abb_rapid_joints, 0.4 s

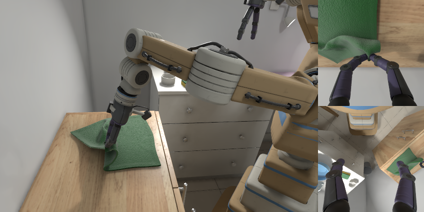R joints 154 -13 -129 51 68 102 -151, 297 30 1175, 0 10 -99, 6 99 10, 126, tips 0 -74 146, 0 74 147. L joints 119 54 -113 72 -84 -4 64, 481 551 898, 23 25 -94, -75 67 -1, 1, tips 0 4 146, 0 -14 147. Torso joints 385. Camera 76 870 1304, 51 -71 -48, -80 -60 5
T_ROB_R: MoveAbsJ [153.6,-13.0,-129.5,51.4,67.5,102.3,-150.8], vmax, fine, tool0;
T_ROB_R: g_MoveTo 126.1;
T_ROB_R: Set_thumb [0.0,-74.4,146.1];
T_ROB_R: Set_index [0.0,73.6,146.7];
T_ROB_L: MoveAbsJ [119.4,54.3,-112.8,72.5,-83.9,-3.6,64.0], vmax, fine, tool0;
T_ROB_L: g_MoveTo 1.4;
T_ROB_L: Set_thumb [0.0,3.9,146.0];
T_ROB_L: Set_index [0.0,-14.1,146.9];
Set_torso [384.8];

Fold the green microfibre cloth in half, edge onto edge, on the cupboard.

T_ROB_R: MoveAbsJ [153.6,-12.9,-129.4,51.3,67.4,102.4,-150.8], vmax, fine, tool0;
T_ROB_L: MoveAbsJ [124.1,56.9,-122.6,89.5,-80.5,0.2,78.6], vmax, fine, tool0;
T_ROB_L: g_MoveTo 0.0;
T_ROB_L: Set_thumb [0.0,-21.2,130.1];
T_ROB_L: Set_index [0.0,24.7,123.1];
